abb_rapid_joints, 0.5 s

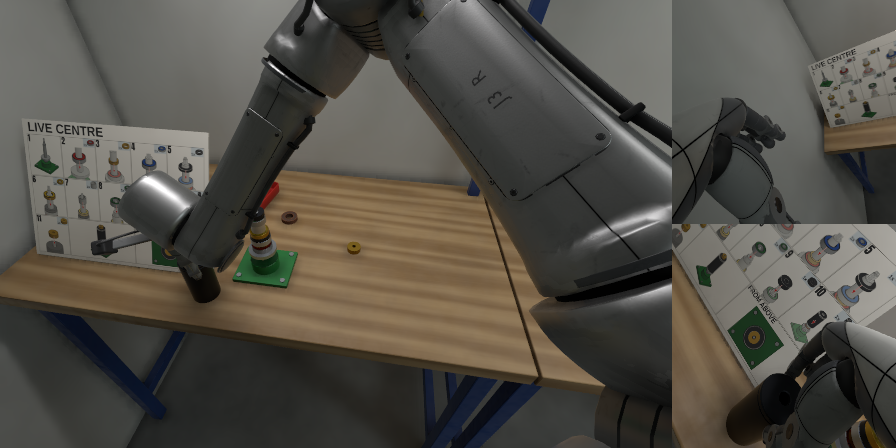R joints 119 22 -123 111 59 -51 130, 610 83 98, 0 0 -100, 100 0 0, 29, tips 14 20 134, 16 84 135, 7 47 76, -11 43 68. L joints 17 108 29 104 106 -94 26, 460 523 501, 0 0 -100, -100 0 0, 104, tips 9 10 133, 25 -112 135, 7 -113 135, -11 -113 131. Torso joints 710. Base. Head -20 41. Camera 134 -26 556, 70 -26 -66, -34 -94 0
T_ROB_R: MoveAbsJ [118.7,21.8,-123.2,111.2,58.9,-50.8,129.9], vmax, fine, tool0;
T_ROB_R: g_MoveTo 29.2;
T_ROB_R: Set_thumb [13.6,20.2,133.6];
T_ROB_R: Set_index [16.3,84.0,134.8];
T_ROB_R: Set_middle [6.9,47.3,76.2];
T_ROB_R: Set_ring [-11.0,43.2,67.7];
T_ROB_L: MoveAbsJ [17.0,108.1,29.2,103.8,105.9,-93.9,26.2], vmax, fine, tool0;
T_ROB_L: g_MoveTo 103.7;
T_ROB_L: Set_thumb [8.8,9.9,133.1];
T_ROB_L: Set_index [24.9,-112.5,134.8];
T_ROB_L: Set_middle [6.5,-112.6,135.3];
T_ROB_L: Set_ring [-11.4,-113.2,131.3];
Set_torso [710.3];
Set_base [0.0,0.0,0.0];
Set_head [-20.1,41.5];

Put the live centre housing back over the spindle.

T_ROB_R: MoveAbsJ [121.1,23.5,-122.1,112.5,61.7,-51.0,127.9], vmax, fine, tool0;
T_ROB_R: g_MoveTo 11.8;
T_ROB_R: Set_thumb [19.3,70.8,113.0];
T_ROB_R: Set_index [25.5,26.1,106.1];
T_ROB_R: Set_middle [6.9,47.3,71.1];
T_ROB_R: Set_ring [-11.0,44.6,61.6];
T_ROB_L: MoveAbsJ [17.2,107.7,29.5,104.1,105.7,-94.4,26.4], vmax, fine, tool0;
Set_base [-0.1,0.0,0.0];
